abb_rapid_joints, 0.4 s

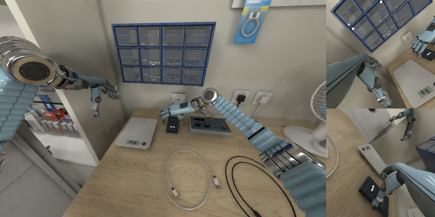R joints 71 35 -39 70 93 -66 -61, 641 30 46, 25 0 -97, 0 100 0, 90, tips 16 36 127, 25 142 128, 6 142 128, -11 143 122, -27 145 106. L joints 42 67 13 125 63 -102 36, 514 299 214, 0 0 -100, -100 0 0, 108, tips 16 -23 126, 25 -155 127, 6 -155 127, -11 -156 122, -28 -156 103. Torso joints 305. Camera 164 14 433, 84 13 -53, 15 -99 0
T_ROB_R: MoveAbsJ [71.2,34.6,-38.6,69.9,93.3,-66.1,-61.4], vmax, fine, tool0;
T_ROB_R: g_MoveTo 90.0;
T_ROB_R: Set_thumb [16.1,35.7,126.7];
T_ROB_R: Set_index [24.8,142.1,127.9];
T_ROB_R: Set_middle [6.5,142.5,127.5];
T_ROB_R: Set_ring [-11.3,143.0,122.5];
T_ROB_R: Set_little [-27.2,145.4,105.8];
T_ROB_L: MoveAbsJ [41.6,67.3,13.1,125.0,62.9,-101.7,36.1], vmax, fine, tool0;
T_ROB_L: g_MoveTo 108.0;
T_ROB_L: Set_thumb [16.1,-22.9,126.4];
T_ROB_L: Set_index [24.9,-155.2,127.3];
T_ROB_L: Set_middle [6.5,-155.1,127.3];
T_ROB_L: Set_ring [-11.4,-155.8,122.4];
T_ROB_L: Set_little [-28.0,-155.7,103.1];
Set_torso [305.2];

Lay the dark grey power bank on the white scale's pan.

T_ROB_R: MoveAbsJ [72.8,30.6,-38.0,58.9,95.1,-66.9,-68.9], vmax, fine, tool0;
T_ROB_R: g_MoveTo 90.5;
T_ROB_R: Set_thumb [16.2,35.4,126.6];
T_ROB_R: Set_index [24.8,142.3,127.8];
T_ROB_R: Set_middle [6.5,142.9,127.5];
T_ROB_R: Set_ring [-11.4,142.8,122.5];
T_ROB_R: Set_little [-27.2,145.4,105.7];
